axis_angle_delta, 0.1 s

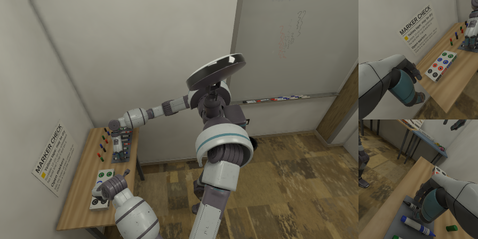R 640 -228 844, 0 0 -100, -3 100 0, 24, tips 22 37 153, 34 81 154, 9 81 154. L 579 226 1086, 1 1 -100, -94 34 0, 40, tips 21 -28 153, 34 -88 154, 9 -88 154. Base. Camera 189 689 2056, -1 -72 -69, -100 6 -5

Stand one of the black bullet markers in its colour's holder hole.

right position: 0.0 0.0 -1.6; rotation: -0.45 -0.89 -0.05 0.3; gripper: 2.6; thumb: 0.0 -0.1 0.0; index: 0.0 0.0 0.0; middle: 0.0 0.0 0.0
left position: 0.0 0.0 0.0; gripper: 4.0; thumb: 0.0 0.0 0.0; index: 0.0 0.1 0.0; middle: 0.0 0.1 0.0
base: 0.0 0.0 0.0
